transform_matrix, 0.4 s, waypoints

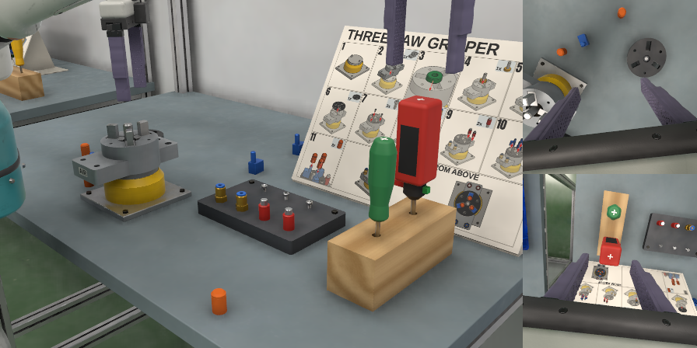R 577 -335 277, 0 0 -100, -25 97 0, 70. L 392 242 158, 0 0 -100, 56 83 0, 102. Base. Camera 53 -853 414, 46 81 -37, 86 -50 -3
right matrix: -0.968 -0.250 -0.003 0.577 -0.250 0.968 -0.002 -0.335 0.003 -0.001 -1.000 0.277; gripper: 0.070
left matrix: -0.825 0.564 0.001 0.392 0.564 0.825 -0.003 0.242 -0.003 -0.002 -1.000 0.158; gripper: 0.102
base: 0.000 0.000 0.000

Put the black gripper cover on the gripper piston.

right matrix: -0.968 -0.250 -0.005 0.577 -0.250 0.968 -0.004 -0.335 0.005 -0.003 -1.000 0.278
left matrix: -0.995 0.102 0.002 0.422 0.102 0.995 -0.001 0.311 -0.002 -0.001 -1.000 0.148; gripper: 0.122
